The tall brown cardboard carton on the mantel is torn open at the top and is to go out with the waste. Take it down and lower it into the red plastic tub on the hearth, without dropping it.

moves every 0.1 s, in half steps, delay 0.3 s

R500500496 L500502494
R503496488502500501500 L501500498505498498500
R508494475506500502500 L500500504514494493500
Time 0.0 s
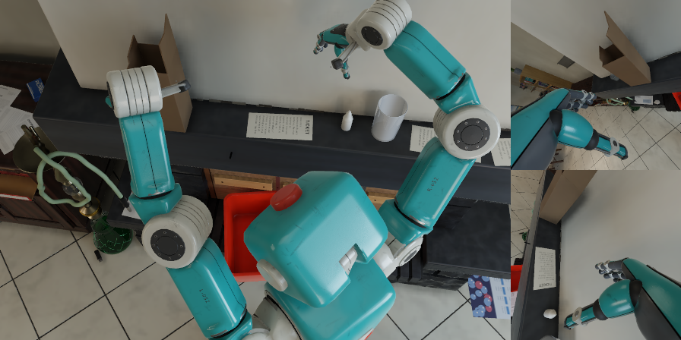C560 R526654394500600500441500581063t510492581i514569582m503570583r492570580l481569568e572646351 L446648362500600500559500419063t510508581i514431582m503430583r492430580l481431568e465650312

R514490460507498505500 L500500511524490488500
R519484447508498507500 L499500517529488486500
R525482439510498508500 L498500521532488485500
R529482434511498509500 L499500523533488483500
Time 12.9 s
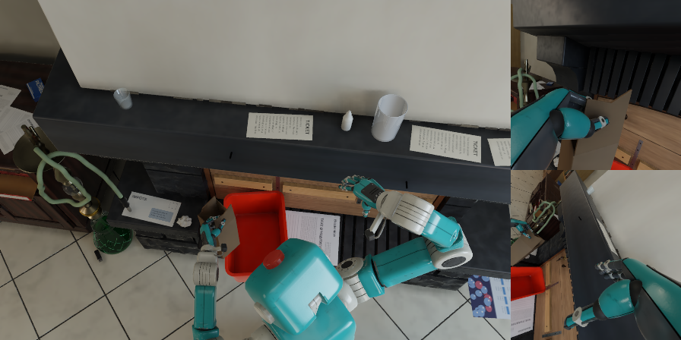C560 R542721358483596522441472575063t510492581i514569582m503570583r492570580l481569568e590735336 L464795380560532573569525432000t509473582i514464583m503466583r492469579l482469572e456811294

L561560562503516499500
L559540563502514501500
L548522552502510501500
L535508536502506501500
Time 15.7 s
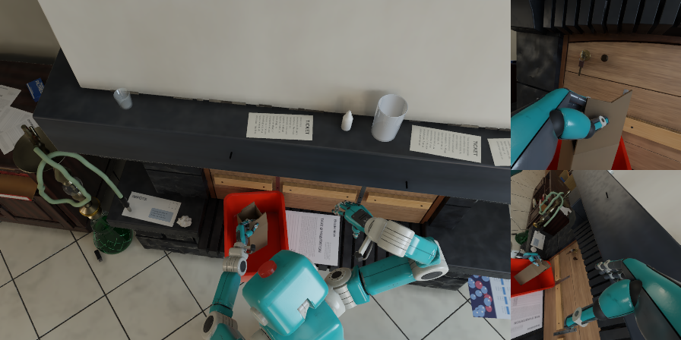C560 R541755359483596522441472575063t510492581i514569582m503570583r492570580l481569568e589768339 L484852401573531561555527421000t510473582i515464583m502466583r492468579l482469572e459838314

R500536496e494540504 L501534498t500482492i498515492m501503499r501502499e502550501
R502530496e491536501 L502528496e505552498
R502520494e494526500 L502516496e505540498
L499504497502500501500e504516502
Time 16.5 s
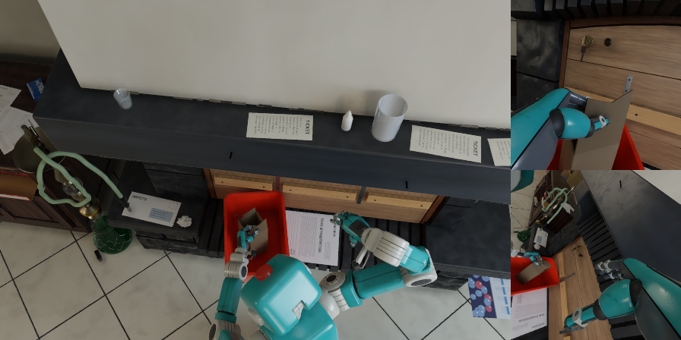C560 R542767358483596522441472575063t510492581i514569582m503570583r492570580l481569568e587782339 L484863401573531561555527421000t510473582i514465583m503466583r492468579l482469572e461857313

hold
L501502498
L501506498501500498500
L502508496502500496500t501481491m500502498r500502499
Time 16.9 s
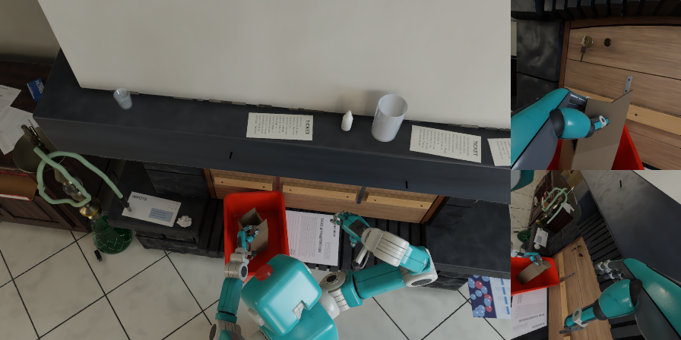C560 R542767358483596522441472575063t510492581i514569582m503570583r492570580l481569568e588782339 L484863401573531561555527421000t510473582i514465583m503466583r492468579l482469572e461857313

L500508496503500497500
L499508497503500497500
L499508497
L501506498501500498500
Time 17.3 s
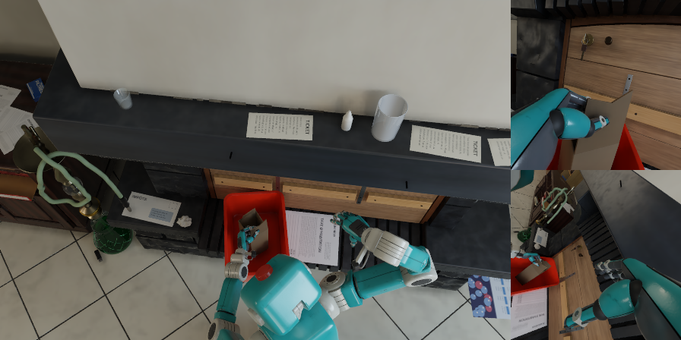C560 R542767358483596522441472575063t510492581i514569582m503570583r492570580l481569568e588782339 L484865401573529561555527421000t510473582i514465583m503466583r492468579l482469572e460856313

L502506496502500496500
L502508496
L501498498500500500500
hold
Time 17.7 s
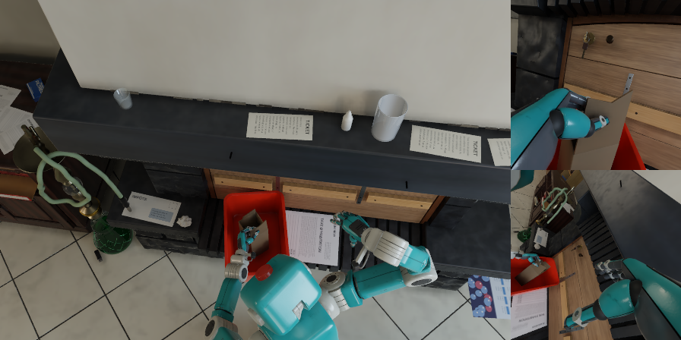C560 R542767358483596522441472575063t510492581i514569582m503570583r492570580l481569568e588782339 L484867401574527561556527421000t510473582i514465583m503466583r492468579l482469572e458854314

L502496496
hold
hold
hold
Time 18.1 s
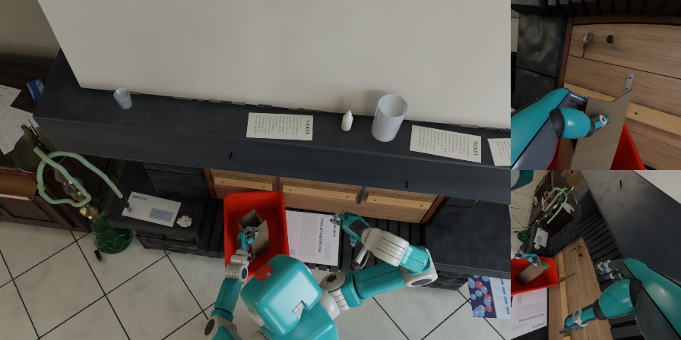C560 R542767359483596522441472575063t510492581i514569582m503570583r492570580l481569568e588782339 L484867401574527561556527421000t511473582i514464583m503466583r492468579l482469572e458854315

Lt500484492m500502499r500501499
Lt500492497i499507497m500501499r500501500
Lt500501500i500499500m500499500r500499500
Lt500502500i500497500m500497500r500497500l500497500
L501498498t500504500i500496500m500495500r500496500l500496500
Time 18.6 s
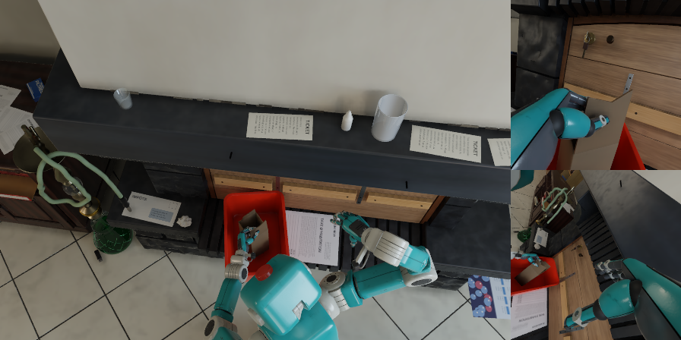C560 R542767358483596522441472575063t510492581i514569582m503570583r492570580l481569568e588782339 L484867401574527562556527421000t511473582i514464583m503465583r492468579l482469572e458854314

Lt500513499i500488499m500488500r500488501l500482500
Lt499523499i500480499m500482500r500479501l500478501
Lt499519500i500483500r500482501l499481500
Lm499488500l500487499
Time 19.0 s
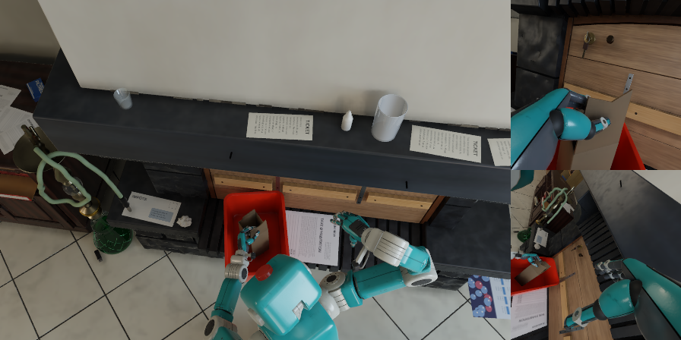C560 R542767358483596522441472575063t510492581i514569582m503570583r492570580l481569568e588782339 L484867401574527562556527421005t511476582i514461583m503462583r492465579l482466572e458854314

Lt500503500r500493500l500494498
hold
L493496491m500499500
L483492482
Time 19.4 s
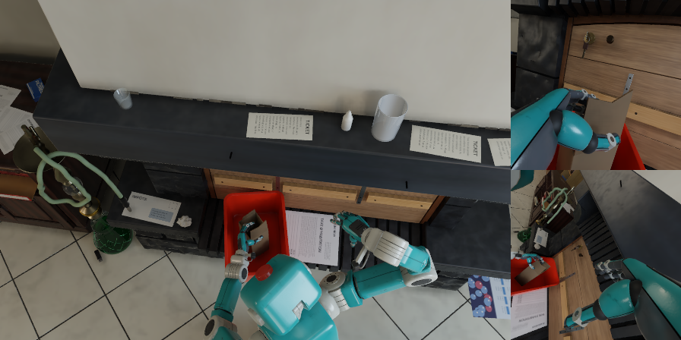C560 R542767358483596522441472575063t510492581i514569582m503570583r492570580l481569568e588782339 L484867401574527562556527421043t510496582i514442583m503444583r492445581l482444573e458854314

L469486470
L457478458
L451470452
L450462454
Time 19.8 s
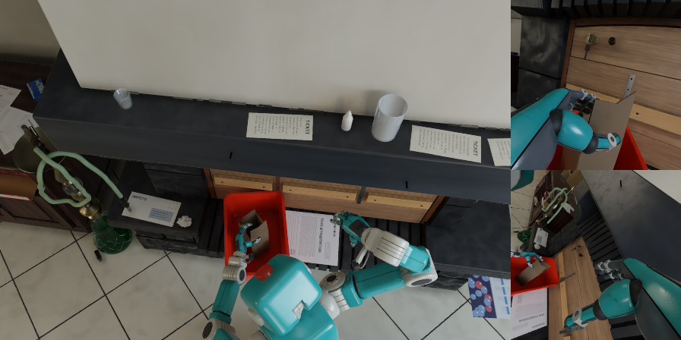C560 R542767358483596522441472575063t510492581i514569582m503570583r492570580l481569568e588782339 L482866399574527561556527421044t510496582i514442583m503442583r492442581l482443573e456854313

L459464462
L472470473
L485480485
hold
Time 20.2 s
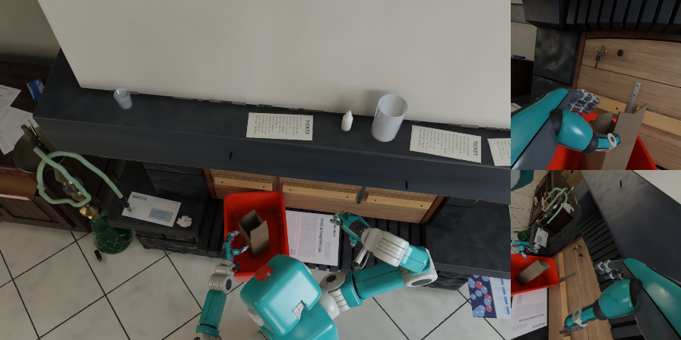C560 R542767358483596522441472575063t510492581i514569582m503570583r492570580l481569568e588782339 L471860389574527562556527421044t510496582i514442583m503442583r492442581l482443573e448853303

hold
L501498498
hold
hold
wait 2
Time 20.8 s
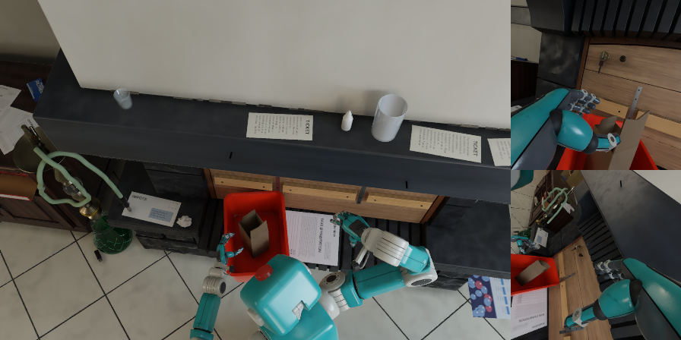C560 R542767358483596522441472575063t510492581i514569582m503570583r492570580l481569568e588782339 L468857387574527562556527421044t510496582i514442583m503442583r492442581l482443573e445851299

L503498499
hold
hold
L501498498
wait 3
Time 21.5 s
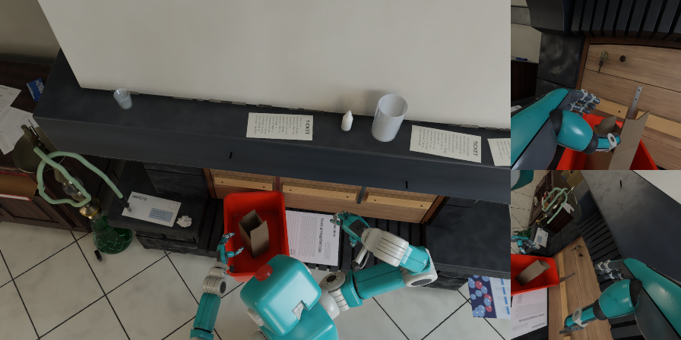C560 R542767358483596522441472575063t510492581i514569582m503570583r492570580l481569568e588782339 L468857387574527562556527421044t510496582i514442583m503442583r492442581l482443572e445852299

hold
hold
hold
hold
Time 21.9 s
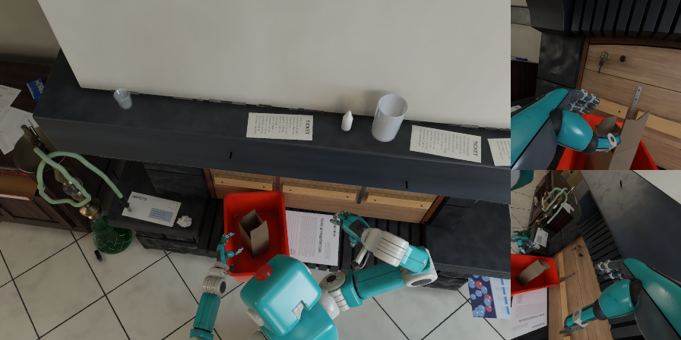C560 R542767358483596522441472575063t510492581i514569582m503570583r492570580l481569568e588782339 L468857387574527562556527421044t510496582i514442583m503442583r492442581l482443572e445851299

done
